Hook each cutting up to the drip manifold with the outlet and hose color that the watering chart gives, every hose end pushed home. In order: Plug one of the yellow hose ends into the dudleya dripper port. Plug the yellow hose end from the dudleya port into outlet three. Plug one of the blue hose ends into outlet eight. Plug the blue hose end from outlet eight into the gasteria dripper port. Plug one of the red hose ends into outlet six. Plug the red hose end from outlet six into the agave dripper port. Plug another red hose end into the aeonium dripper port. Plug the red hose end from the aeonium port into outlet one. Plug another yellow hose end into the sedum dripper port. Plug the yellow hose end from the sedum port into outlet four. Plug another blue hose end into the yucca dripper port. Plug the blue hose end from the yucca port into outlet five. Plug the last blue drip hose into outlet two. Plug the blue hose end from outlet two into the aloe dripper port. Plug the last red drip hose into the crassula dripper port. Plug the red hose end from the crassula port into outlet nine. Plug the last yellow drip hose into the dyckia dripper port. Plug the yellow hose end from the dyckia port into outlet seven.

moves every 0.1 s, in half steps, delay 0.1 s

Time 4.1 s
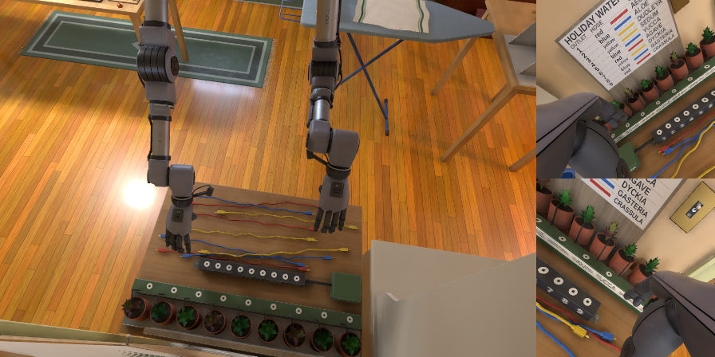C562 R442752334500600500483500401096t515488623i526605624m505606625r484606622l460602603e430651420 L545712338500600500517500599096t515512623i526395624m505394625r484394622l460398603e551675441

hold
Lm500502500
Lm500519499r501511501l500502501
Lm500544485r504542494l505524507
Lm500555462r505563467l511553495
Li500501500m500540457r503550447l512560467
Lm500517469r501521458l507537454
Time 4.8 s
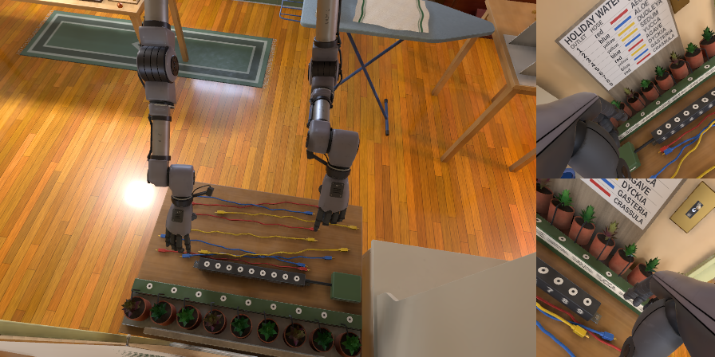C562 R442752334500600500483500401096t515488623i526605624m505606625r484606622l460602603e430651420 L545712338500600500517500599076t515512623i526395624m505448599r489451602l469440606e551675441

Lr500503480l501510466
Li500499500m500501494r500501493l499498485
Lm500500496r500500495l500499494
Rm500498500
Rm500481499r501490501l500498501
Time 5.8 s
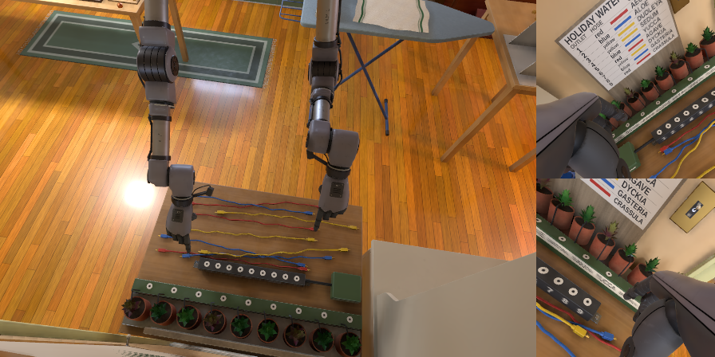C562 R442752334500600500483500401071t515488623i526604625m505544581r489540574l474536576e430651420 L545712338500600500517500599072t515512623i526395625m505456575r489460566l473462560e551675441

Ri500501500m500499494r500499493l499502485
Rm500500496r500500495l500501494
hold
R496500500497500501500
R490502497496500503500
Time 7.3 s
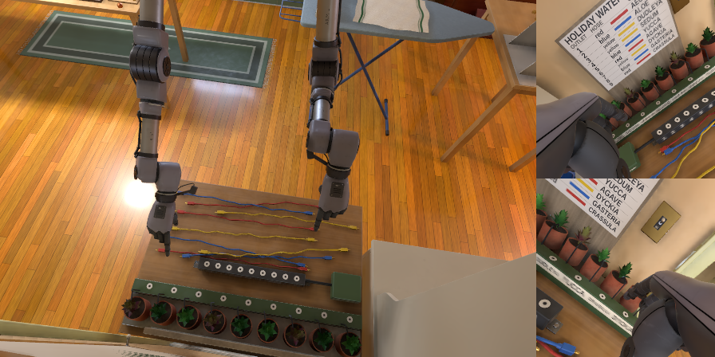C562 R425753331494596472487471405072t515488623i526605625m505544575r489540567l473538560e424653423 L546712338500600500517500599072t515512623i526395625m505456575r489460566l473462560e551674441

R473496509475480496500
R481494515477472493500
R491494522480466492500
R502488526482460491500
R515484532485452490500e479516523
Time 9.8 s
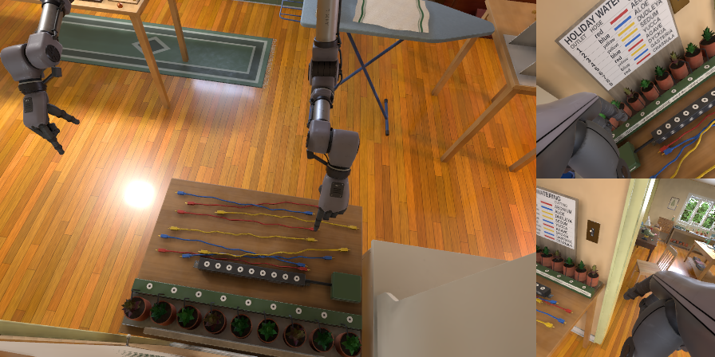C562 R355690391531595492482497402072t515488623i526605625m505544575r489540567l473538560e355626499 L545712338500600500517500599072t515512623i526395625m505456575r489460566l473462560e551675441

R489452512516516517500
R493450505518514521500
R493450501520510526500e473392461
R493450496521508529500e478382448
R495452493518508530500e487390439
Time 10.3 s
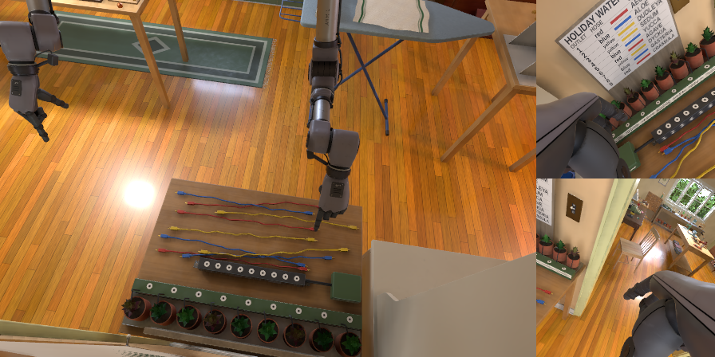C562 R351677393509599506470508405072t515488623i526605625m505544575r489540567l473538560e347598491 L545712338500600500517500599072t515512623i526395625m505456575r489460566l473462560e551675441

R500454487513508532500
R507456483510506532500
R512456477508504533500
R520460474503502529500
R527466474500498527500
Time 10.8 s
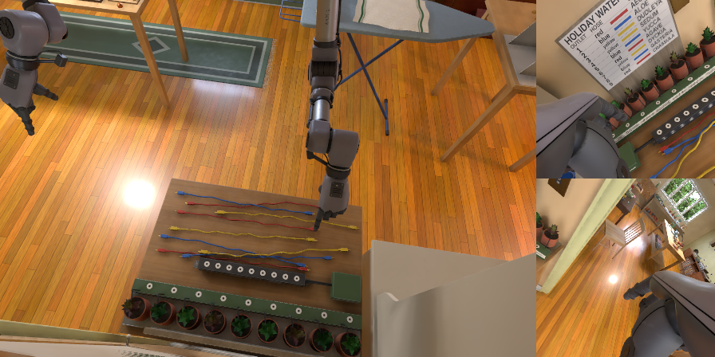C562 R353665389481597513463505407072t515488623i526605625m505544575r489540567l473538560e349573473 L545712338500600500517500599072t515512623i526395625m505456575r489460566l473462560e551675441

R533470472496498525500
R540474471493496523500
R544476471492494520500
R548480473492492516500
R550484474491492513500
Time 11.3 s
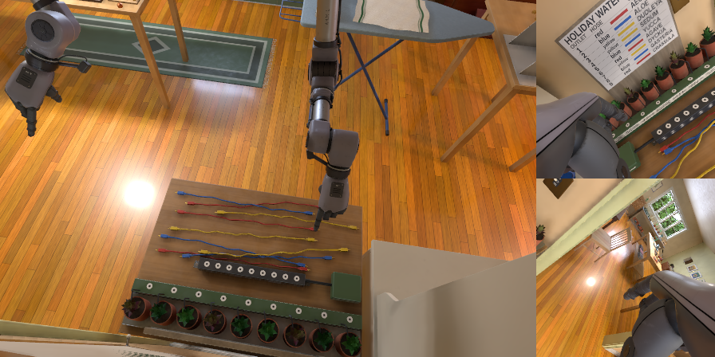C562 R363658381461592506467492406072t515488623i526605625m505544575r489540567l473538560e357560454 L545712338500600500517500599072t515512623i526395625m505456575r489460566l473462560e551675441

R550490477490492511500
R551492479490490511500
R547496484492490507500
R546496485491490504500
R545498487492490503500
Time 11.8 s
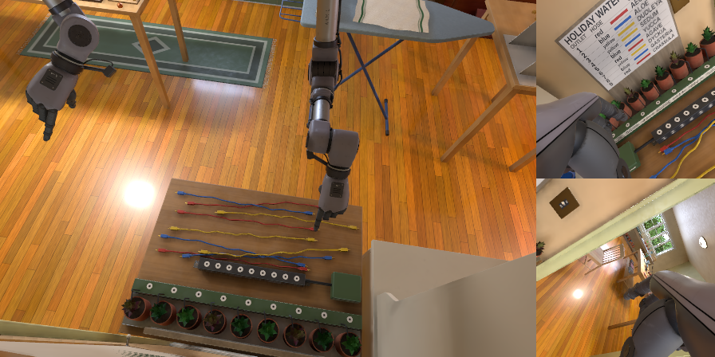C562 R375656375454588494476482405072t515488623i526605625m505544575r489540567l473538560e368553440 L545712338500600500517500599072t515512623i526395625m505456575r489460566l473462560e551675441

R541500490492492503500
R535500493495492502500
R530500495496492500500
R524500497496494500500
R520502497
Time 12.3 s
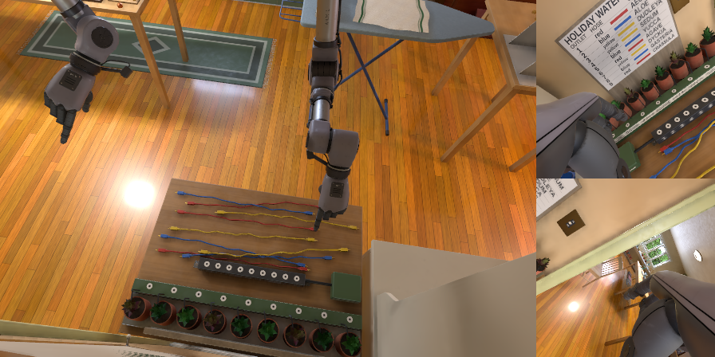C562 R384656373453587486483476404072t515488623i526605625m505544575r489540567l473538560e374552433 L545712338500600500517500599072t515512623i526395625m505456575r489460566l473462560e551675441

R513502498498498499500
R505500498
hold
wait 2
R499502502
R495506509497498501500
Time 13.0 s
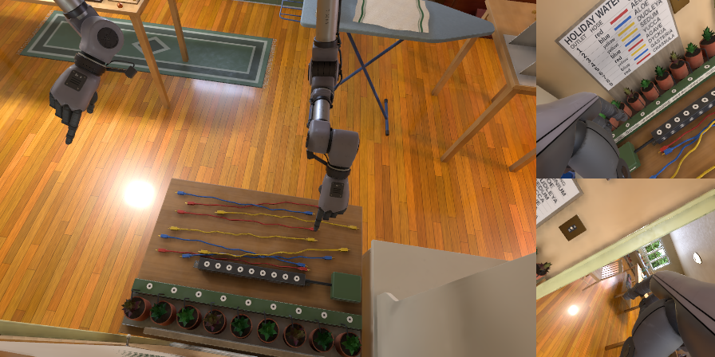C562 R386656373454587485484475404072t515488623i526605625m505544575r489540567l473538560e376551431 L545712338500600500517500599072t515512623i526395625m505456575r489460566l473462560e551675441

R487514520493496501500
R482520531487496502500
R480520539483498502500
R477518544481500502500
R475512548481504502500
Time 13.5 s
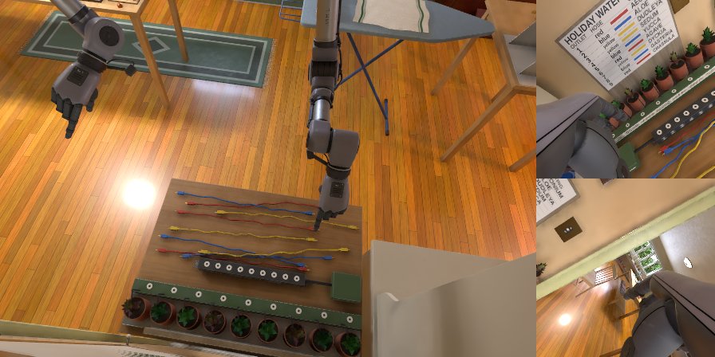C562 R382660381453584474487464408072t515488623i526605625m505544575r489540567l473538560e361566442 L545712338500600500517500599072t515512623i526395625m505456575r489460566l473462560e551675441

R479508541485504503500
R488504528489502503500
R494502512
hold
R500500500
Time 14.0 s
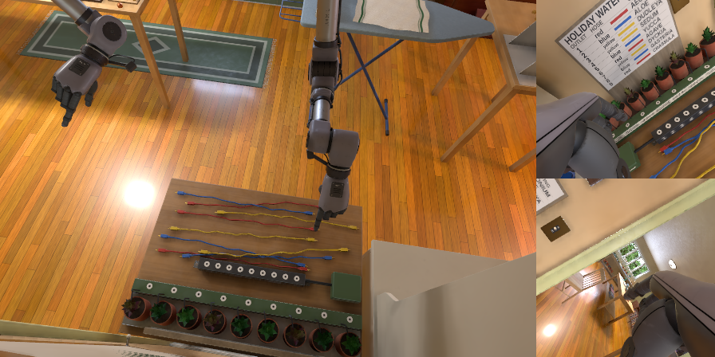C562 R378661387451581468486456411072t515488623i526605625m505544575r489540567l473538560e354574450 L545712338500600500517500599072t515512623i526395625m505456575r489460566l473462560e551675441

hold
hold
R498500499500502500500
R495498502
R489498503500502500500
R482496504502504501500
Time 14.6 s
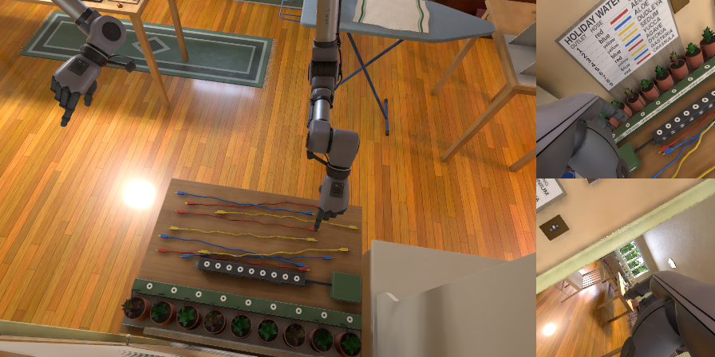C562 R377661387450581469485456411072t515488623i526605625m505544575r489540567l473538560e354575452 L545712338500600500517500599072t515512623i526395625m505456575r489460566l473462560e551675441

R476494503503506499500
R471494508503506499500
R468494510503508499500
R463494510503508499500
R460494513504510497500
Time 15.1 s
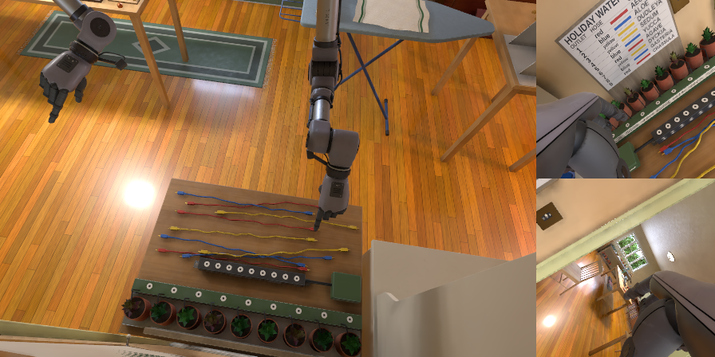C562 R369659389449582474479459411072t515488623i526605625m505544575r489540567l473538560e349578464 L545712338500600500517500599072t515512623i526395625m505456575r489460566l473462560e551675441

R460496516502510496500
R462498516501508494500
R467502517502506492500
R469506516502506492500
R472508515500504491500
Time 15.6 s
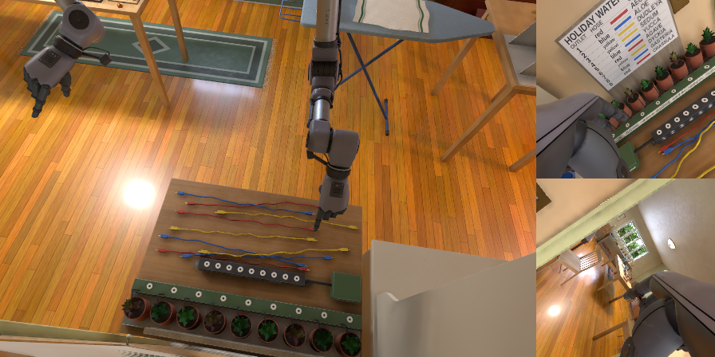C562 R360660394452586480470463412072t515488623i526605625m505544575r489540567l473538560e346591485 L545712338500600500517500599072t515512623i526395625m505456575r489460566l473462560e551675441

R477510515498502490500
R484514514497500492500
R487516511
R491520509495498497500e539600556
R495522504495496497500e553616554
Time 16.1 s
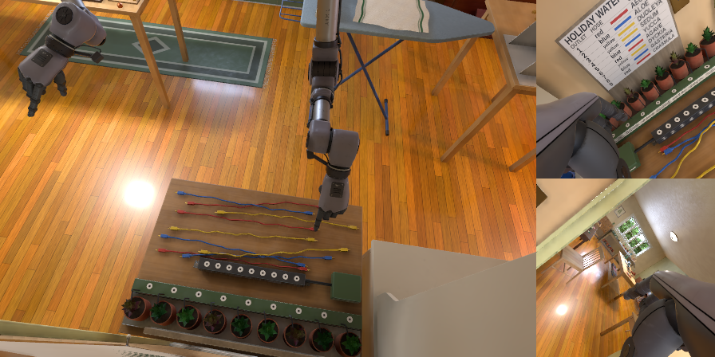C562 R355663397458588479467463413072t515488623i526605625m505544575r489540567l473538560e352615503 L545712338500600500517500599072t515512623i526395625m505456575r489460566l473462560e551675441

R504526502495496497500e563620544
R507526499496496500500e571614532
R512530499495496502500
R515530497495496504500
R519530494498496508500
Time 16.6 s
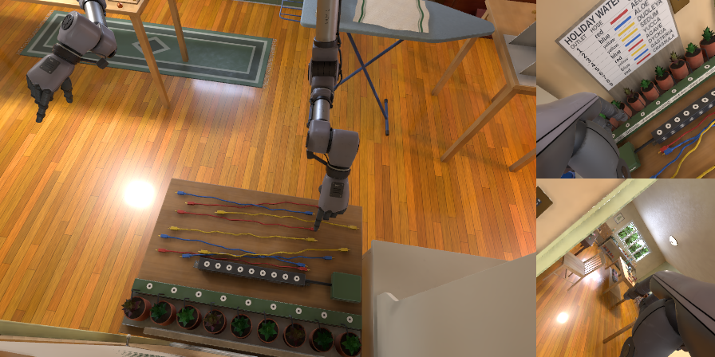C562 R358671397458587474471460413072t515488623i526605625m505544575r489540567l473538560e371645511 L546712338500600500517500599072t515512623i526395625m505456575r489460566l473462560e551675441

R524530492498496508500
R531528489499496506500
R532524485499496506500
R534522482499496506500
R537520481499494506500
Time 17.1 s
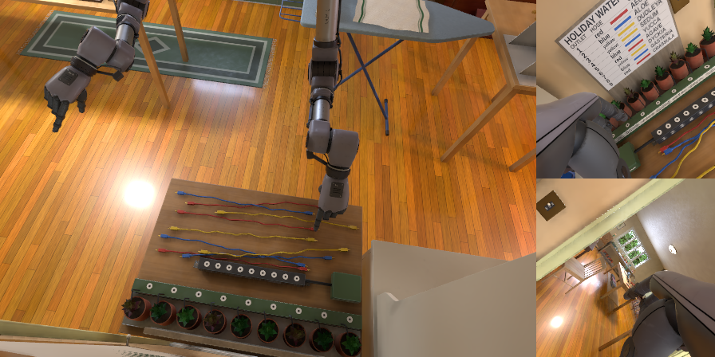C562 R365678393454584471477458412072t515488623i526605625m505544575r489540567l473538560e397666507 L546712338500600500517500599072t515512623i526395625m505456575r489460566l473462560e551675441

R538516479500494504500
R536512478500496504500
R536510478500496504500
R532508481
R530506482499496502500
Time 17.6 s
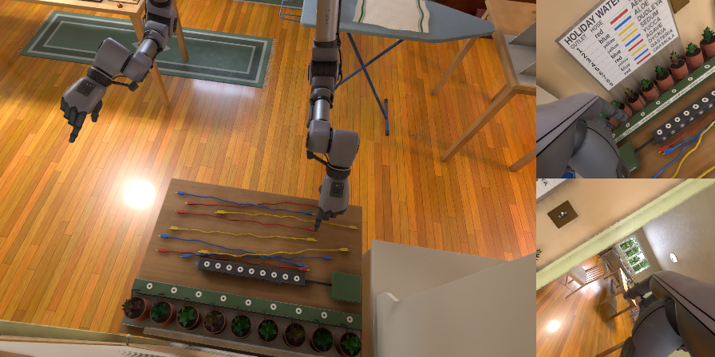C562 R375681387452582470482457412072t515488623i526605625m505544575r489540567l473538560e418675499 L545712338500600500517500599072t515512623i526395625m505456575r489460566l473462560e551675441

R524502483
R523502487501498503500
R516500490501498503500
R511500492
hold
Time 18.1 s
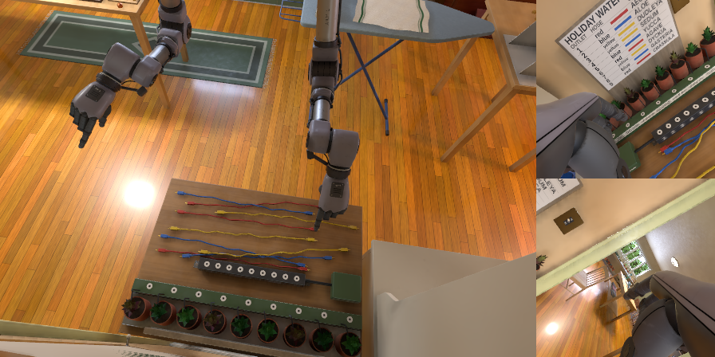C562 R380681384451581469485456411072t515488623i526605625m505544575r489540567l473538560e428677494 L545712338500600500517500599072t515512623i526395625m505456575r489460566l473462560e551675441

R503500499
hold
hold
R502490496503500499500t500501500i500499500 L503478504496500495500t500499500i500501500
R503478490504500500500t500504501i500496501 L505454507492498489500t500496501i500504501
R508466484507500499500t500507501i499493501 L508426511488498485500t500493501i499507501
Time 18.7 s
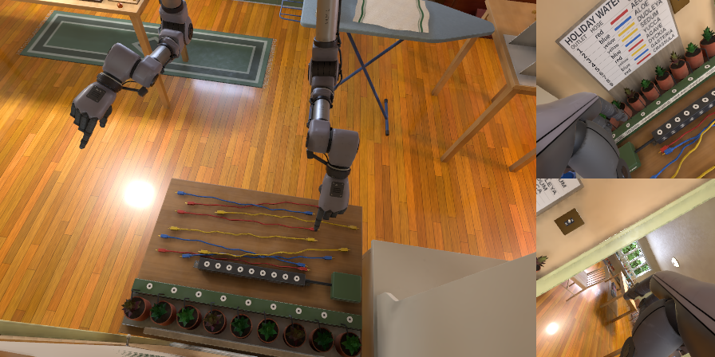C562 R381680384451582470485458411070t515489623i526604625m505544575r489540567l473538560e429677492 L546709338502600498516502599070t515511623i526396625m505456575r489460566l473462560e550675442

R510460480508500497500t500509501i499491501 L511408514485498481500t500491501i499509501
R512450477511498497500t500511500i499490500 L513392518482496477500t500489500i499510500
R512442472513498498500t500511500i499490500 L513386518482496477500t500489500i499510500
R512442472514500498500t500511500i499490500 L513384518483496476500t500489500i499510500
R514446473514500498500t500511500i499489500 L514386516483496476500t500489500i499511500
